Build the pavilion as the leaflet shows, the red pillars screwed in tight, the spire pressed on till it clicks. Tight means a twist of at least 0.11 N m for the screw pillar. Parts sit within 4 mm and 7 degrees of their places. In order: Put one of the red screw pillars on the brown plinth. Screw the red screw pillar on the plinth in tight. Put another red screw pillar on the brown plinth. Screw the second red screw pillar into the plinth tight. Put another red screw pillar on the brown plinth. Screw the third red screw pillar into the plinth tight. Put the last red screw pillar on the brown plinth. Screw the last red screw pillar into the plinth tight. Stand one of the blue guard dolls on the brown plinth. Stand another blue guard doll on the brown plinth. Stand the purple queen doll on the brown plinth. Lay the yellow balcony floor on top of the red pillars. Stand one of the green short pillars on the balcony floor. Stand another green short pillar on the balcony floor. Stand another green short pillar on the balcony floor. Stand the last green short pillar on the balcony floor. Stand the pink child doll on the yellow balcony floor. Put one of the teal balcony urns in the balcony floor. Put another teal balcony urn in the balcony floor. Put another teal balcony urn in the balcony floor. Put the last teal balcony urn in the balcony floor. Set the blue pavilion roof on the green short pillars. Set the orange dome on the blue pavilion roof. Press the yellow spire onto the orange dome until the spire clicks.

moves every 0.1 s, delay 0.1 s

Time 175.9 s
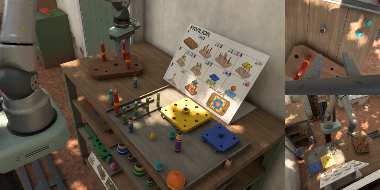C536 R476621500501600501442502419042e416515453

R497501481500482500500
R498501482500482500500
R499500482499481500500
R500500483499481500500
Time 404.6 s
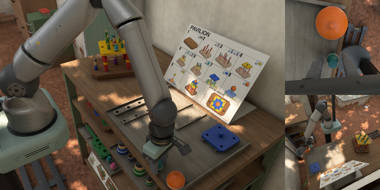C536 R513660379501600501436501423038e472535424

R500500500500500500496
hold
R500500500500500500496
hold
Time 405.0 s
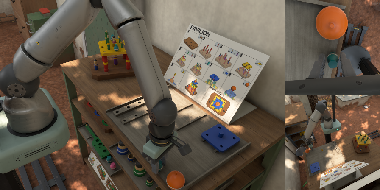C536 R513660379501600501436501423027e472535424

R500500500500500500496
hold
R500500500501500500496
hold
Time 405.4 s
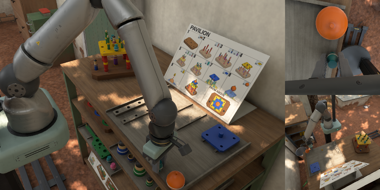C536 R513660379501600501436502423023e472535424

R500500500500500500500
R500500500
hold
hold
R500494500
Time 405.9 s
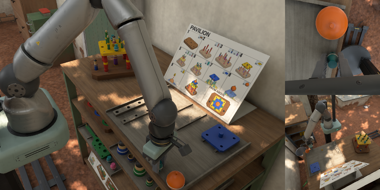C536 R513660378501600501436502423023e472535423

R500486500
R501479500
R501473500
R500465500e483485509
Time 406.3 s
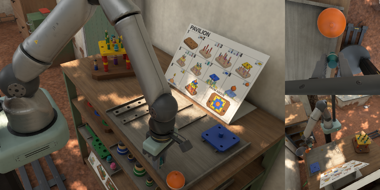C536 R513655378501600501436502423023e469532424

R499459500
R498459506500499500500
R495463513500497501500
R490473525500494501500
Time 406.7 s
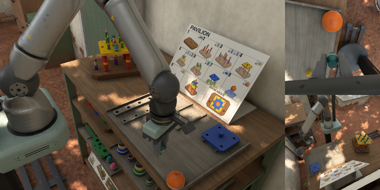C536 R513638379502600502437502423023e459524427

R486484535500492500500
R484489538500492500500
R485489540500492500500
R485490541500491501500
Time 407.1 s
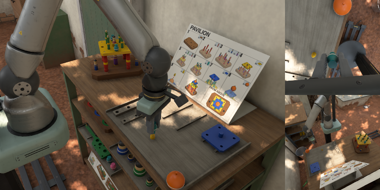C536 R507629393501600501445502416023e445516431

R483490541500491501500
R484490540500492500500
R484489538500492500500
R484488539501491501500
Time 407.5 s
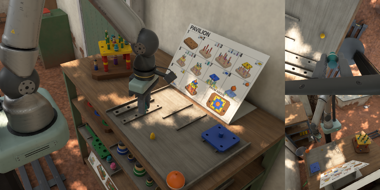C536 R500624410501600501456501410023e431510431

R484488540501491501500
R484489540500491500500
R485489539500492500500
R485489539500492500500
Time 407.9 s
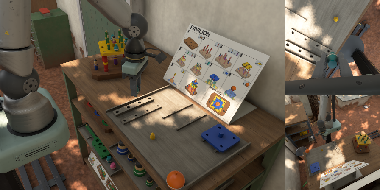C536 R492619428501600501469501405023e420507425

R486489539501491500500
R486490539501491500500
R487490540500492501500
R486489540500492501500
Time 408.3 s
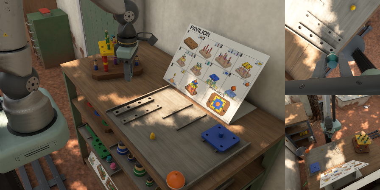C536 R485614445501600502482502402023e414505420

R485488540500491500500
R484488540501491500500
R485488542501491500500
R484488542500491500500
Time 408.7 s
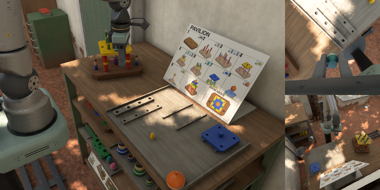C536 R478609462500600502495502400023e412505421

R483487541500492500500
R484489540500493500500
R485493539500493501500
R485496539501494501500e496504521
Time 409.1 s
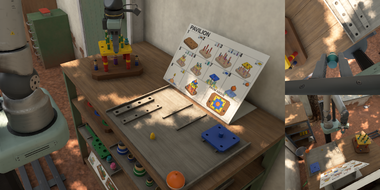C536 R471604480500600501507501400023e411506425

R484498539501496500500
R483499541500497500500
R484500542500497500500
R484501541500497500500
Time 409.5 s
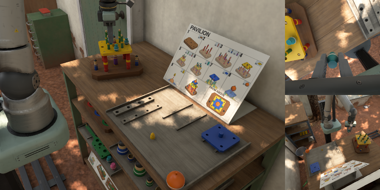C536 R464602498500600501514501401023e410508435

R483501540501497500500
R484500540501497500500
R484499539500497500500
R483499539500497500500
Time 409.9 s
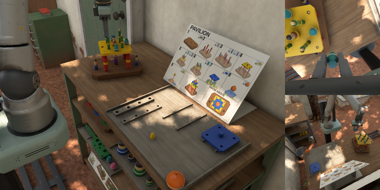C536 R456603516500600502519502402023e408511446

R484499540501497500500
R486502540501497500500
R487508537500498500500
R490523525500499500500
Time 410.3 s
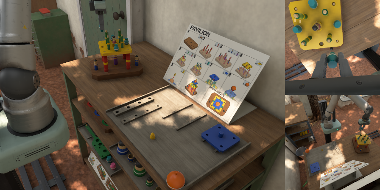C536 R449603533500600502523502403023e407516458

R494536511501499500500
R498538503
R500532502e498509514
R501525501
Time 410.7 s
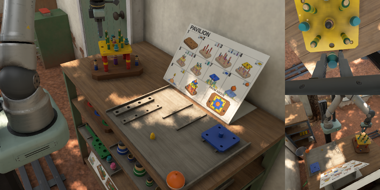C536 R445616540500600502525502403023e407522466

R501517500
R501509499
hold
hold
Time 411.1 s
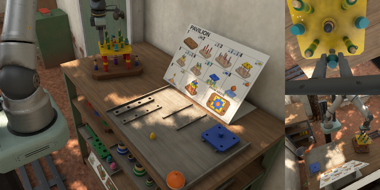C536 R446624540500600502525502403023e406524470

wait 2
R500500500
hold
R500502500
R500503500
R500503501
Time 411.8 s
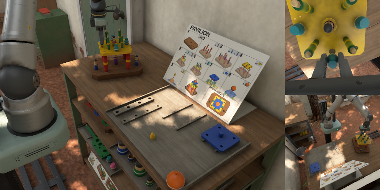C536 R446624540500600502525502403023e406524470

R500503501
R500503501
R500502500
hold
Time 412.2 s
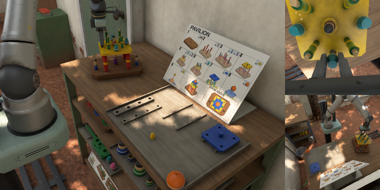C536 R446626540500600502525502403023e406525471

hold
R501501500
R501501499
R501501500
R500501500
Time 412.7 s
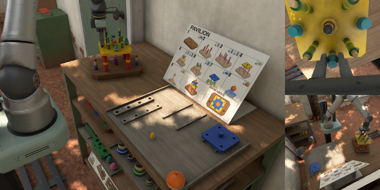C536 R446626540500600502525502403023e406525471

R500502500
R499502500
hold
hold
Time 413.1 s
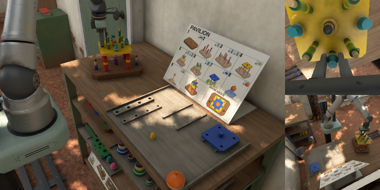C536 R446627540500600502525502403023e406525471

hold
R501501500
R501501501
R500502501
R500502500
R500503499
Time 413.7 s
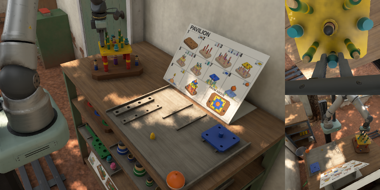C536 R446627540500600502525502403023e407525472

R499504499
R499502499
R500501499
R500501499
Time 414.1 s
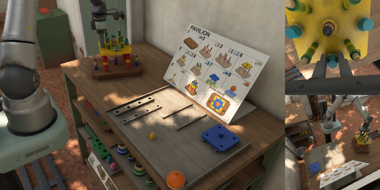C536 R446628540500600502525502403023e407525472

hold
hold
R500500500500500500515
R500500500499500500513
hold
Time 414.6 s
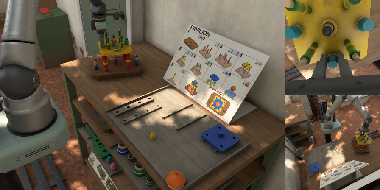C536 R446628540500600502525502403023e407525472

R500500500500500500500
hold
hold
hold
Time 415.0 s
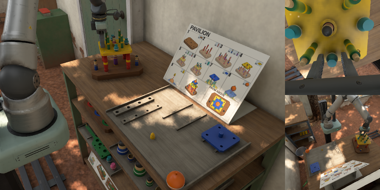C536 R446628540500600502525502403036e407525472

R500495500
R500489500
R500481500
R500475500500500500504
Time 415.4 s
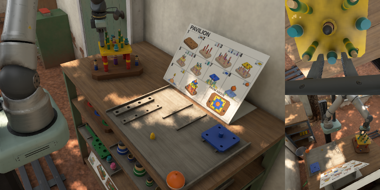C536 R446625540500600502525502403036e407525471

R500467500
R501462500500500500516
R509464501
R518470500500500500522
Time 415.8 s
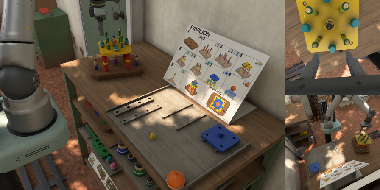C536 R447610540500600502525502403056e406521466

R523482502
R523493503500500500511
R519499503
R515500502
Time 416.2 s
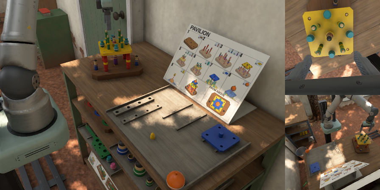C536 R456603541500600502525502403090e410521466

R507500501
R502500501
hold
hold
R505501495500499500500
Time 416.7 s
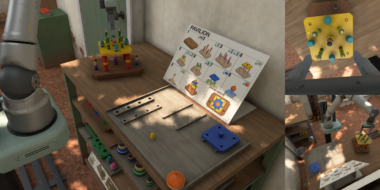C536 R459603542500600502525502403090e412523468

R511501489500499500496
R516501483500498500500
R518502478500497500497
R523504473500497500500
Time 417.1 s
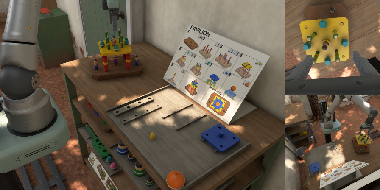C536 R463604537500600502527502404086e414522466

R528505469500497500495
R530505466500496500500e509495490
R530504465500496500496
R529503467499496500500
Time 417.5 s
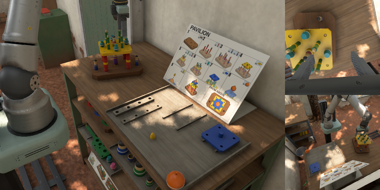C536 R475606524500600502532502405077e418519461

R530502468499496500496
R529502469500496500500
R528502468500496500496
R527503466500496500500
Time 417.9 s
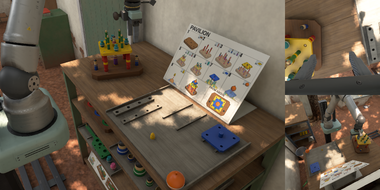C536 R488607510499600502538502407069e423518456

R528504465500496500496
R529502465500496500500
R531502465500497500500
R530503466500497499500
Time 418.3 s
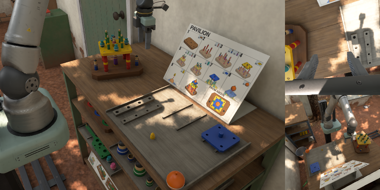C536 R501608495499600502543502410061e429517452

R529505466500497499496e514504498
R527507466499498500500
R526508466499498500500
R527508467500498500500
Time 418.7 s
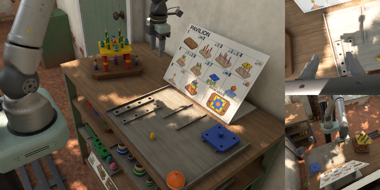C536 R514610481499600502547502412057e436519451

R526508468500498500497
R527511468500498500507
R527511467
R528510465500499499500
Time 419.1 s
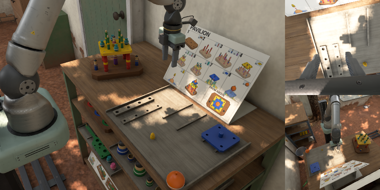C536 R526614467499600502550502413054e445522449

R529508465500498499497
R528507465500498500507
R527508466500498500500
R526509466
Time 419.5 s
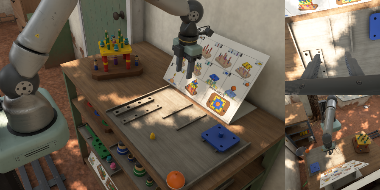C536 R539618451499600502552502415051e455527445

R525510465500498499500
R526510466e523517490
R527510466500499500496
R526510466499498500500
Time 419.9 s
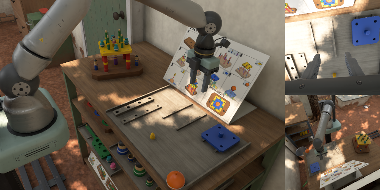C536 R551622436499600502554502416051e466533440

R525509465500498500500
R525509466
R526512466500499499496
R522520472500498499500
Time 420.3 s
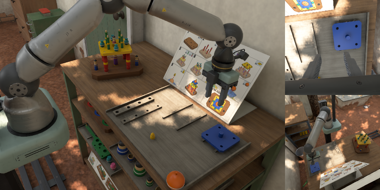C536 R563626422498600502556502417047e477543433

R516529479
R509531489
R504528497500500500497
R501522501500500500507
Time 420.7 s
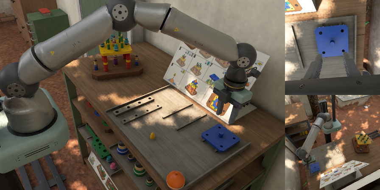C536 R570637412499600502557502418043e485553427

R501515500
R499508499
hold
hold
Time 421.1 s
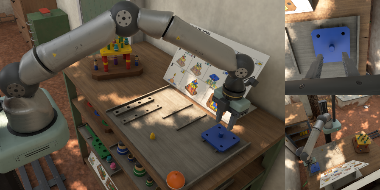C536 R570645412499600502558502418040e487556427

hold
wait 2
R501503501500499500503
R501506501500499500497
R501510501
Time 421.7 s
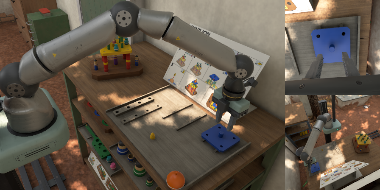C536 R571645413499600502558502419044e487556427

R501513501500500500496
R500517501500500500497
R500520500500500500497
R500517500
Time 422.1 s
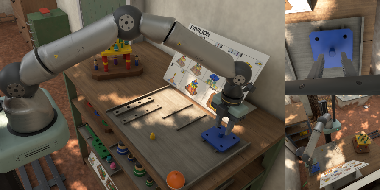C536 R571652413499600502558502419033e488559427

R500514500
R500510500e502505504
R500507499
hold
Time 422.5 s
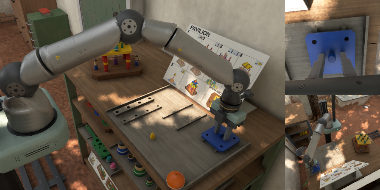C536 R571657413499600502558502419033e490562427

R500501500
hold
hold
R500500500500500500467
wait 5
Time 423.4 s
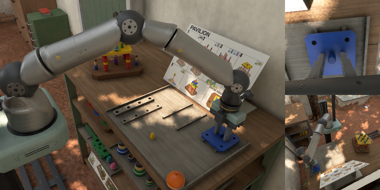C536 R571658413499600502558502419033e490562428

hold
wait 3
R499495500
R499489499
R499481499
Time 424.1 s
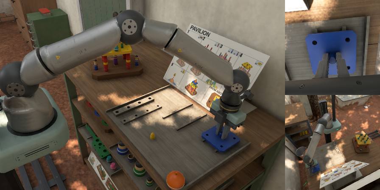C536 R571657413499600502558502419015e490562428

R500475500
R500468500
R500463500
R499461503
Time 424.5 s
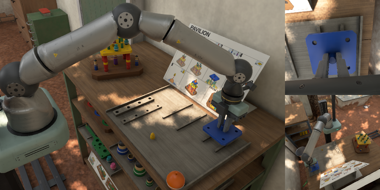C536 R571647413499600502558502419015e487557427

R496463508
R489469516500501500500
R482475523500502500500
R480481526499502500500
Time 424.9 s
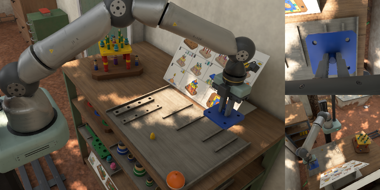C536 R568631416499600502558502418015e482548429

R479486527499502500500e480482519
R478488528500502501500
R476487530501503501500
R477487529500503500500
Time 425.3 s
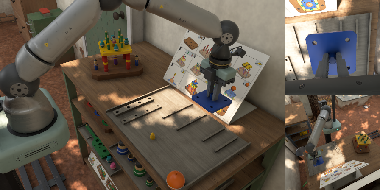C536 R559624428499600501555501417015e473539436

R477489530500502500500
R476490530500502501500
R476490528500502501500
R476490527500502500500
